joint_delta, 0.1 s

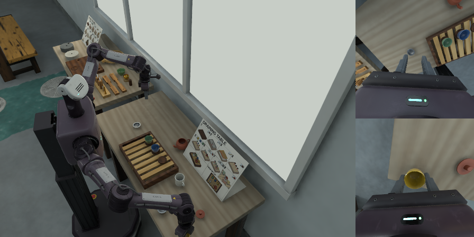R joints 98 69 -121 66 -69 12 -40, 464 -564 55, 0 0 -100, 78 62 0, 52. L joints 148 46 -137 103 -81 35 -62, 465 293 314, 0 0 -100, -28 -96 0, 37. Torso joints 730. Base. Camera 269 -1129 1440, 20 70 -69, 96 -28 -1

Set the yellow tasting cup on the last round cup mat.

R552524530593433459553495 L500500500500500500499500
